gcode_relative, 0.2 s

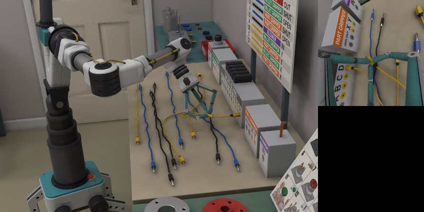R 483 -603 61, 27 -61 -75, -52 56 -64, 11, tips 0 -9 165, 12 5 167, -12 5 167. Base. Camera -250 -1905 877, 33 83 -45, 91 -40 -6

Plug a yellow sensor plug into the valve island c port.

G91 G1 X14.6 Y7.1 Z0.5 A-2.5 B2.3 C6.2 S0.0
M100 (middle) 1.1 -0.5 0.0
